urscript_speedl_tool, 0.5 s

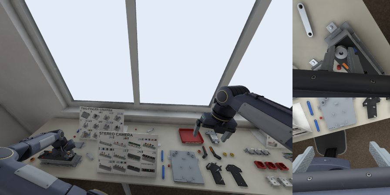R 293 401 281, 0 100 0, 97 0 -24, 110. L -548 738 358, 0 100 0, -75 0 -66, 24. Base. Camera 830, 0 55 83, 100 0 0

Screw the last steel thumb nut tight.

speedl(in_tool([0.000, 0.000, 0.000, 0.00, 0.00, 0.00]), a=5) # right
rq_move(0) # right
speedl(in_tool([-0.001, -0.001, 0.000, 0.00, 0.00, 0.08]), a=5) # left
rq_move(166) # left
set_base([0.000, 0.000, 0.000])
